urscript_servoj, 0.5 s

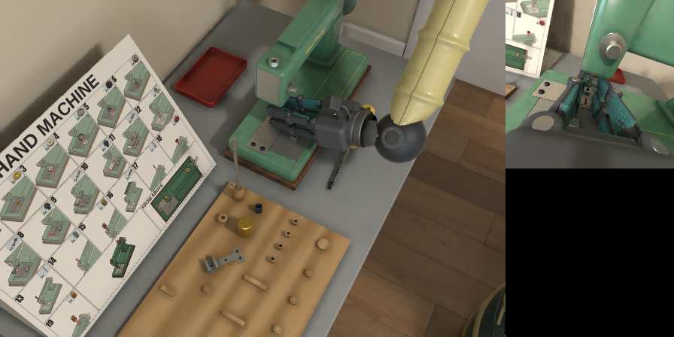R joints 115 11 39 108 28 78 137, 874 -40 79, 94 -21 -27, -22 -97 0, 19. Torso joints 530. Base. Camera 727 605 840, 17 -54 -82, -96 -29 -1
servoj([2.0154, 0.1969, 0.6806, 1.8786, 0.4908, 1.3591, 2.3963])
rq_move(211)
set_torso([0.530])
set_base([0.000, 0.000, 0.0000])

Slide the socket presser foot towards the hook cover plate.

servoj([2.0327, 0.1986, 0.6948, 1.9294, 0.5051, 1.3977, 2.4011])
rq_move(222)
